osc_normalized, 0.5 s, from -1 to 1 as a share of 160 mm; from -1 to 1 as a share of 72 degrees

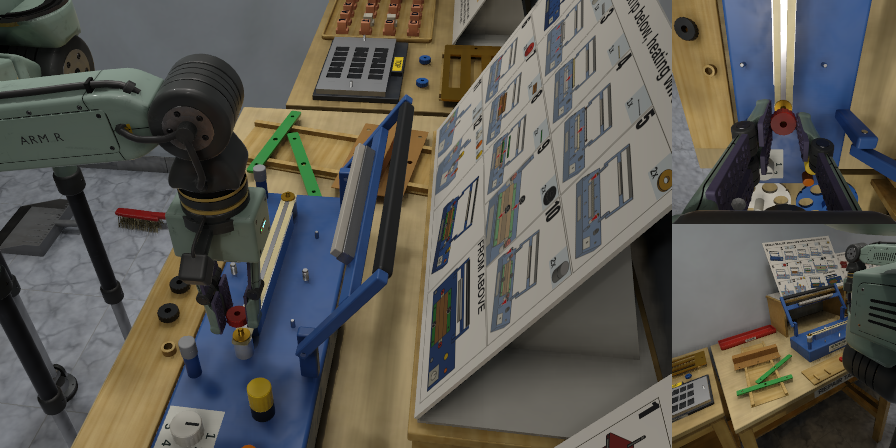R 599 -353 134, 0 0 -100, 100 -1 0, 23. Base. Camera 793 -821 660, -13 76 -64, 99 14 -4

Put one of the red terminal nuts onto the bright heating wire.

[-0.008, 0.004, -0.051, 0.000, 0.000, 0.000, 0.67, 0.000, 0.000, 0.000]
